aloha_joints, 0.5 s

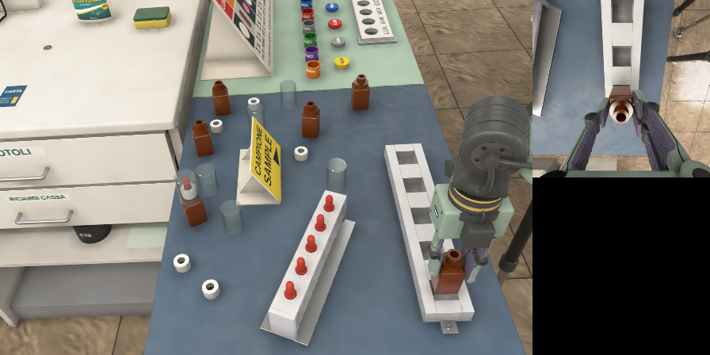R joints -111 106 65 127 62 99 69, 471 228 95, 0 0 -100, -100 1 0, 35. Torso joints 617. Base. Camera 697 639 715, 5 -70 -71, -100 1 -8
[-1.946, 1.850, 1.137, 2.223, 1.082, 1.723, 1.205, 0.29, 0.617, 0.000, 0.000, 0.000]

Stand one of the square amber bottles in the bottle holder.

[-1.945, 1.841, 1.154, 2.230, 1.099, 1.715, 1.206, 0.22, 0.617, 0.000, 0.000, 0.000]
